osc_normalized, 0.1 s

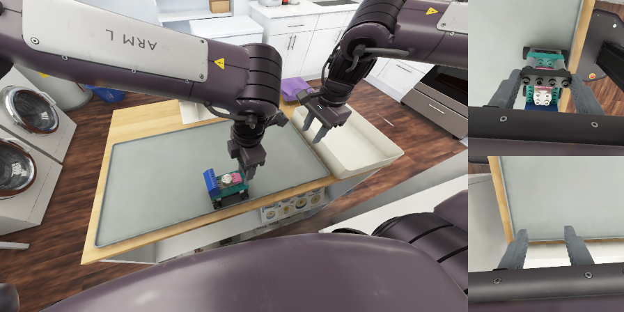R 415 -331 179, 0 0 -100, 99 13 0, 46. L 357 -99 152, 0 0 -100, -99 -13 0, 62. Base. Head -12 54. Camera 126 -18 539, 57 -12 -81, -21 -98 0

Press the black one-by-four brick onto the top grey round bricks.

[0.000, 0.000, 0.000, 0.000, 0.000, 0.000, 0.16, 0.000, 0.000, -0.017, 0.000, 0.000, 0.000, 0.05, 0.000, 0.000, 0.000, 0.000, 0.000]
